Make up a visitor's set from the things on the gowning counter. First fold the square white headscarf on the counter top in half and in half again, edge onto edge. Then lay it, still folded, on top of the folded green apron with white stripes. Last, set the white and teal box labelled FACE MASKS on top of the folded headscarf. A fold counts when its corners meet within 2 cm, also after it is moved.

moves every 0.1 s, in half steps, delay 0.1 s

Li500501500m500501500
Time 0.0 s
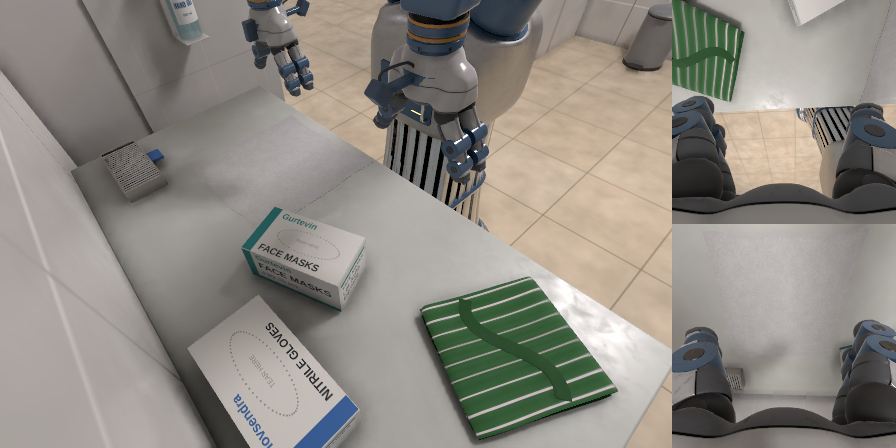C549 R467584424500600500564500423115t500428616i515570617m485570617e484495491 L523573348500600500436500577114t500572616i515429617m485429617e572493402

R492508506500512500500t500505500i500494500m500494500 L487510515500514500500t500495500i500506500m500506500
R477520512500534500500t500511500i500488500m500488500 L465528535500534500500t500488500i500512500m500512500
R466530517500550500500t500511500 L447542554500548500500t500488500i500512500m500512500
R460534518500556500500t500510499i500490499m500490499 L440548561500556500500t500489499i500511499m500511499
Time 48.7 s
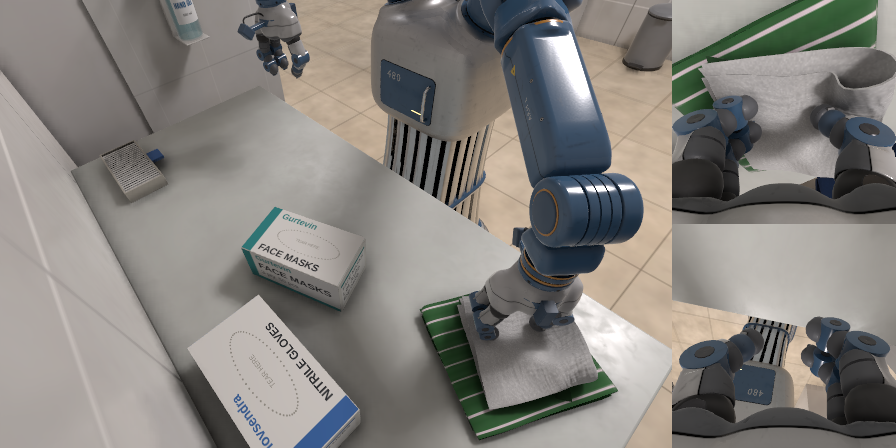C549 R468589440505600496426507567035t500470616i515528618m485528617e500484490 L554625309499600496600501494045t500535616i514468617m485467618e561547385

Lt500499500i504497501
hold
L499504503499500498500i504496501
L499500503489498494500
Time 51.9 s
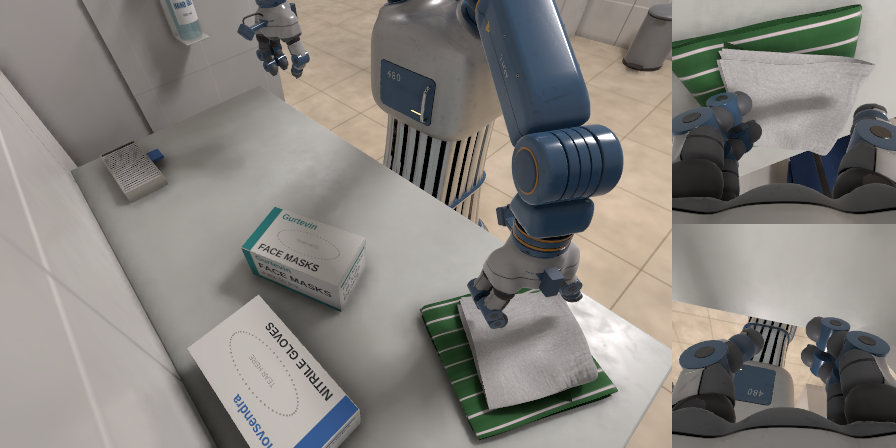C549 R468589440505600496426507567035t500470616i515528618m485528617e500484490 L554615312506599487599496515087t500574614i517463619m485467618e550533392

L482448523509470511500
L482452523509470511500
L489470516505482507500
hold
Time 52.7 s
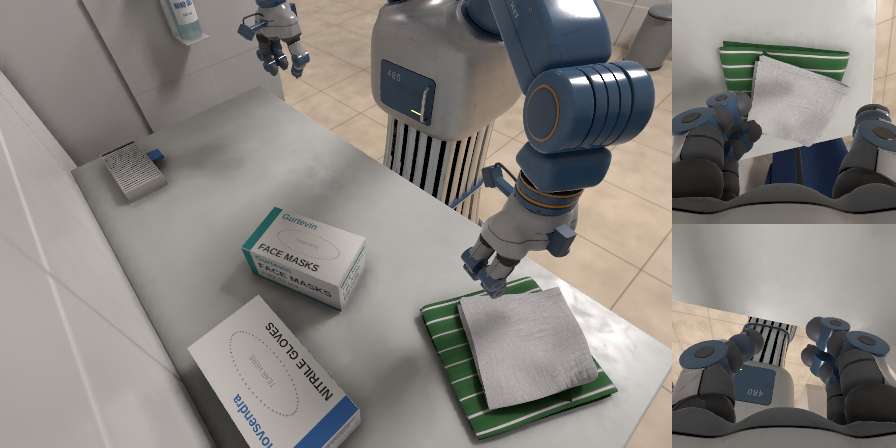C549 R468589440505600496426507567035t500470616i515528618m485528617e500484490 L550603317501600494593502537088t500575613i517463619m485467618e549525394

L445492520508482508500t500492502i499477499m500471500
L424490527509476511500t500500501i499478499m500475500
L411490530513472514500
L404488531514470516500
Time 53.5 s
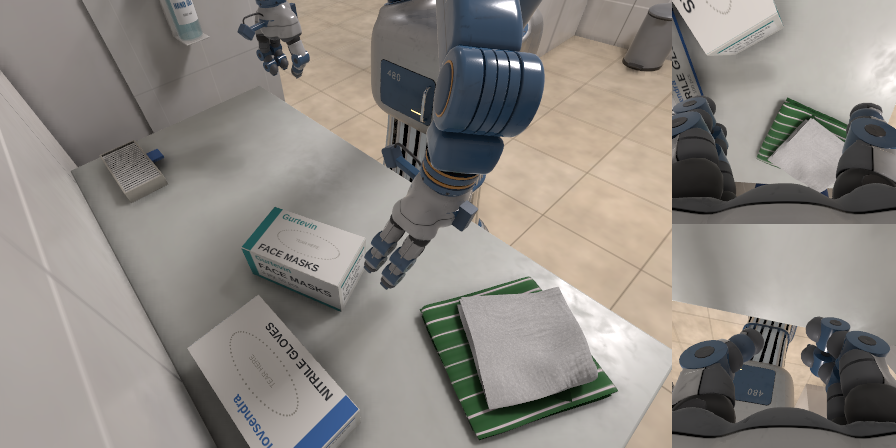C549 R468589440505600496426507567035t500470616i515528618m485528617e500484490 L518599328484598506573508568114t500572616i515430617m485430618e543527398

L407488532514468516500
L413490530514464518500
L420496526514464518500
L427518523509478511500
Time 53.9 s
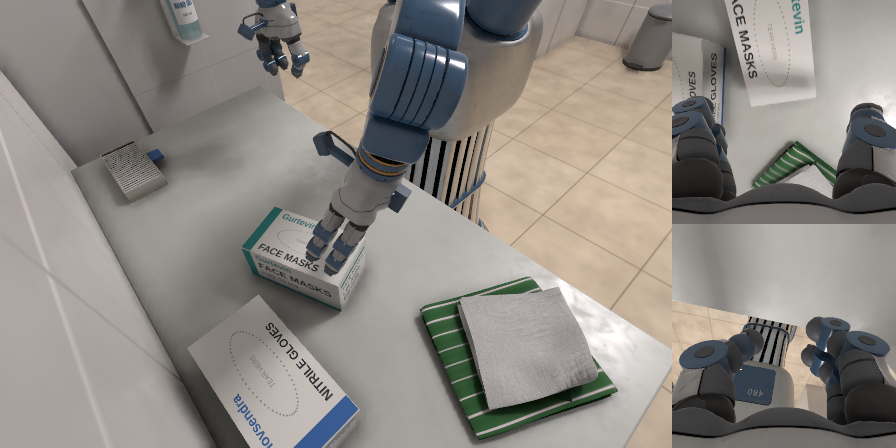C549 R468589440505600496426507567035t500470616i515528618m485528617e500484490 L498596335470595510552508585114t500572616i515429617m485429618e539529401

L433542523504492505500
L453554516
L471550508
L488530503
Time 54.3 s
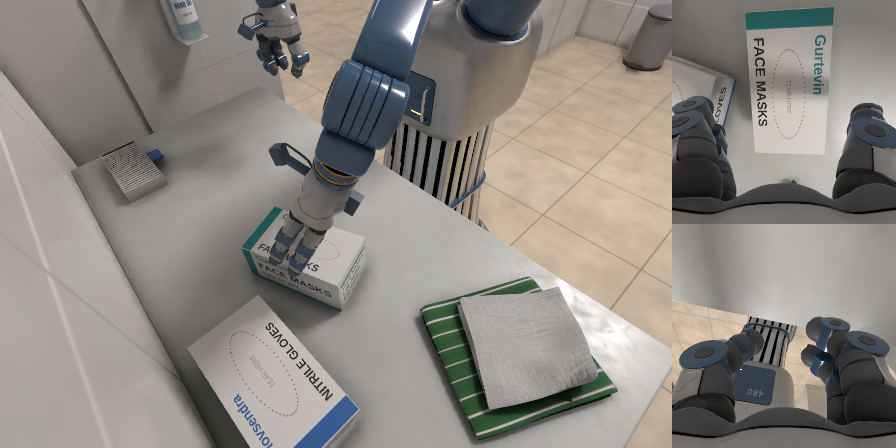C549 R468589440505600496426507567035t500470616i515528618m485528617e500484490 L484604339464593511543506590114t500572616i515429617m485429618e537537401

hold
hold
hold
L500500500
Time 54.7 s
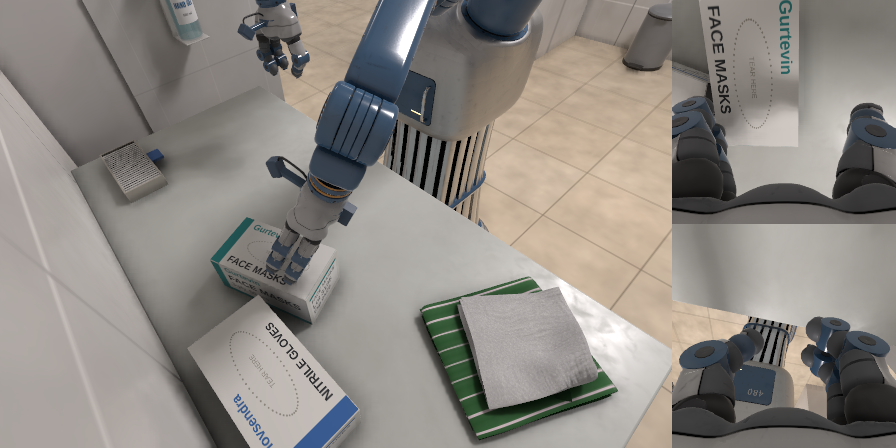C549 R468589440505600496426507567035t500470616i515528618m485528617e500484490 L482608339464593511543506590114t500572616i515429617m485429618e537541401

hold
L489500509496500502500
L466500526492496501500
L447502538487494501500
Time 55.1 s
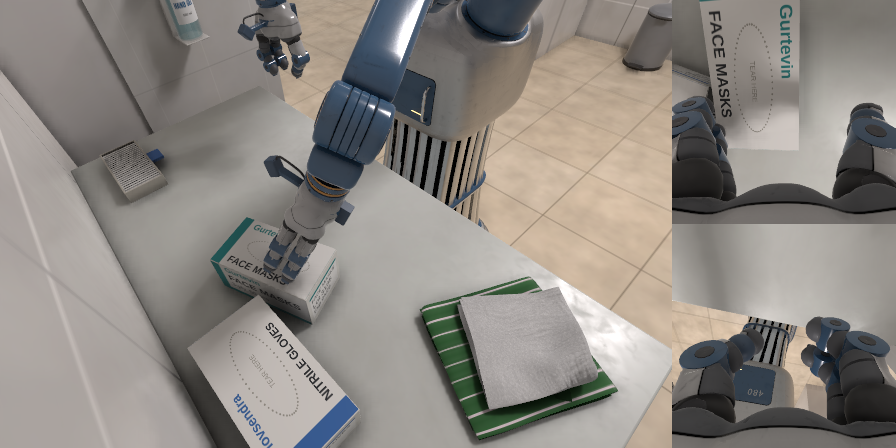C549 R468589440505600496426507567035t500470616i515528618m485528617e500484490 L480608341463592509542508590114t500572616i515429617m485429618e536540402

L441502541486494502500
L452508534488494503500
L468520523492496501500
L486526513
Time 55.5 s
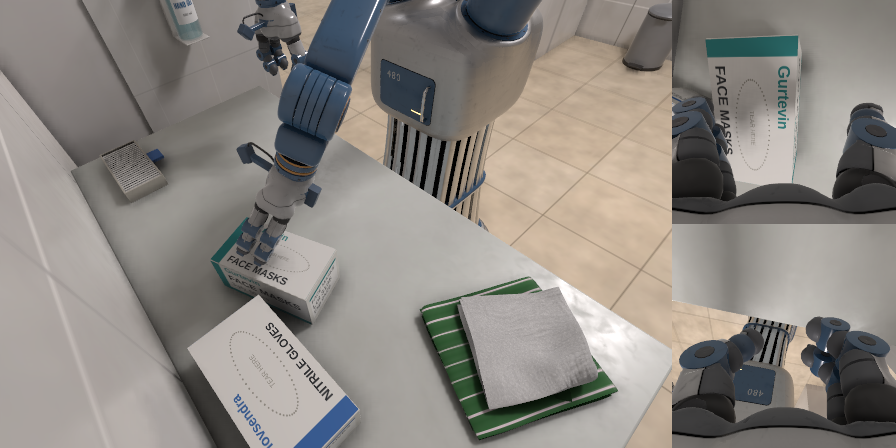C549 R468589440505600496426507567035t500470616i515528618m485528617e500484490 L469610349461592499538517591114t500572616i515429617m485429618e527536412

L495524504
L502518504
L510506509502500499500
L520498515504502498500
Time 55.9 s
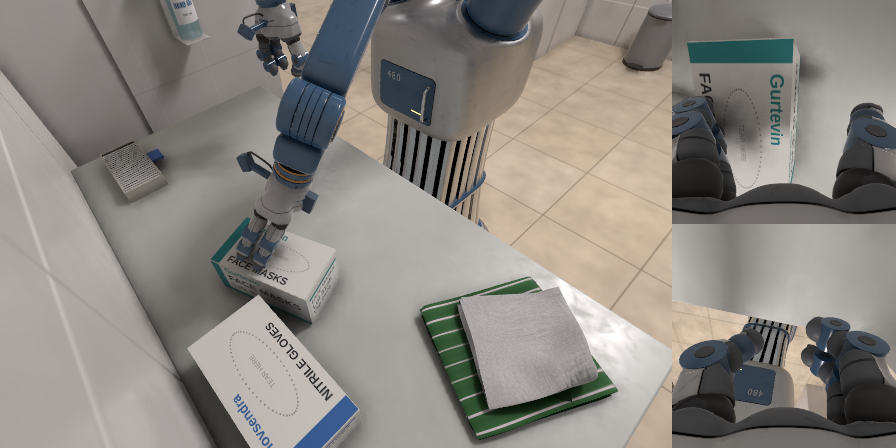C549 R468589440505600496426507567035t500470616i515528618m485528617e500484490 L468615350462592498538518591114t500572616i515429617m486428617e526538414

L527496523507502497500m499502500e501468508
L534494527509502496500
L536494528509504496500
L536494528507504497500m498502500
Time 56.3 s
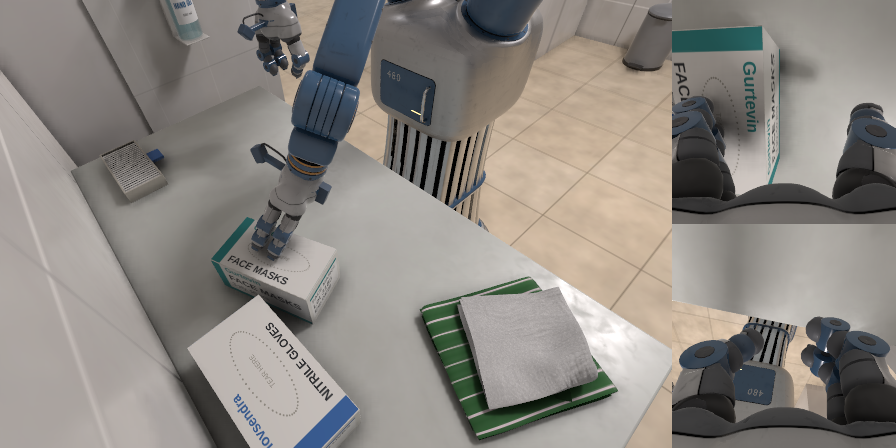C549 R468589440505600496426507567035t500470616i515528618m485528617e500484490 L474613355464593503540513591114t500572616i515429617m486429617e526532416

L533494525507502497500m498502501
L527496521507502495500
L519498514505502496500
L510492507
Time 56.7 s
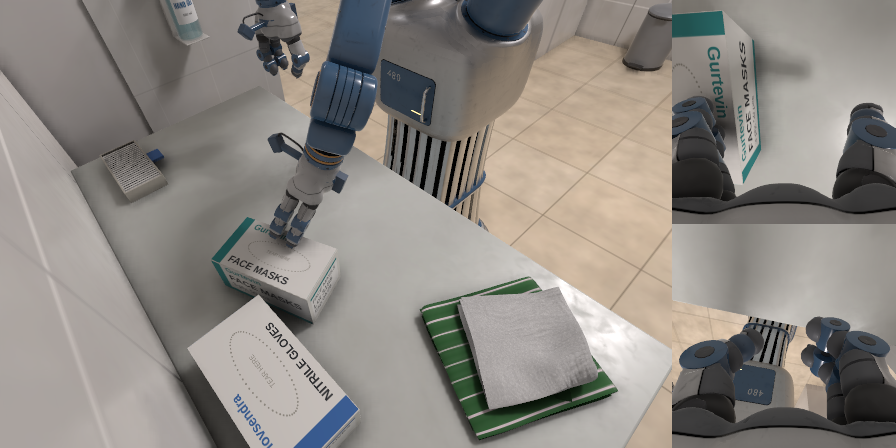C549 R468589440505600496426507567035t500470616i515528618m485528617e500484490 L480613360466594508542508590114t500572616i515429617m484429617e526526418

L503482503501500497500
L502474495499500494500m500501501
L505472482499500494500m501500500
L507480466501502493500m501499500
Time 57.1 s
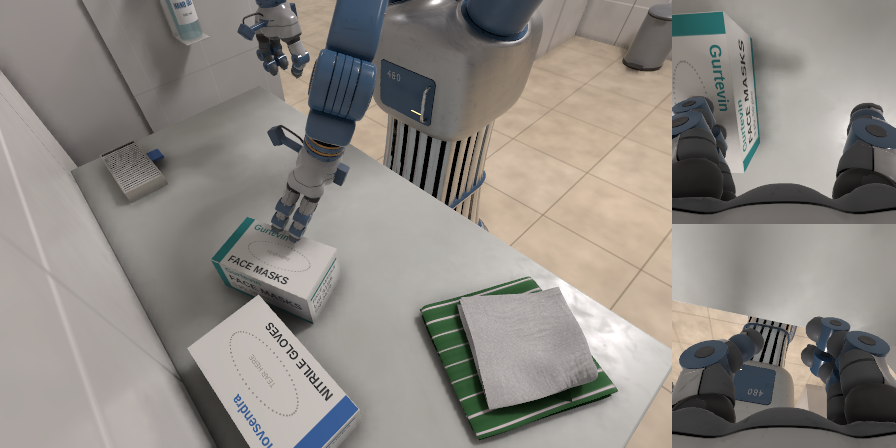C549 R468589440505600496426507567035t500470616i515528618m485528617e501484490 L481609359469595508542506590114t500572616i515429617m484430618e526524419

L512492447503502492500
L513500444504502494500
L512502449505502496500
L509500466
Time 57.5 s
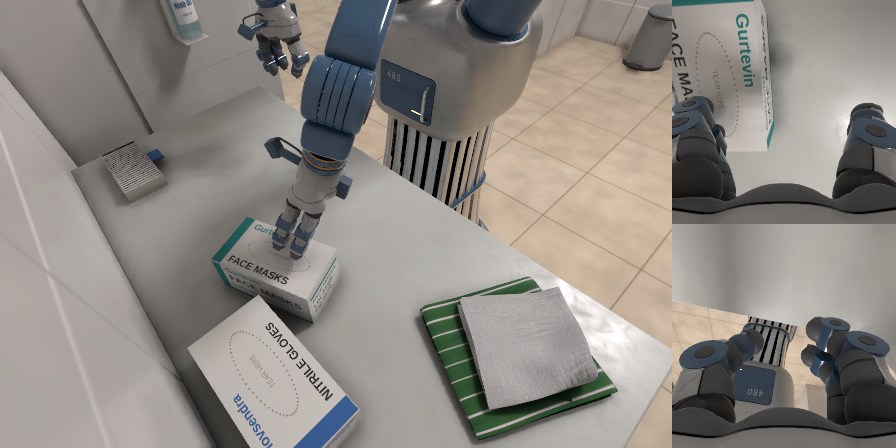C549 R468589440505600496426507567035t500470616i515528618m485528617e501484490 L483607348474596511544502590114t500572616i515429617m485429617e529531411

L505500487
L500498500500500500500
hold
L502500499
